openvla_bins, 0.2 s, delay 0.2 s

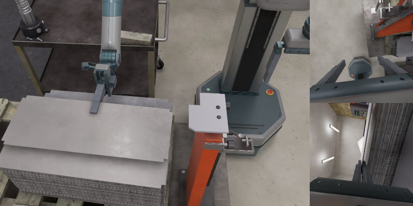R -205 30 1004, -12 79 -60, 1 60 80, 4. L 398 -71 867, 0 60 80, -100 -5 4, 128. Camera 1195, 0 -60 -80

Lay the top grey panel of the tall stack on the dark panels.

129 107 144 128 126 127 0 128 128 128 128 128 128 255
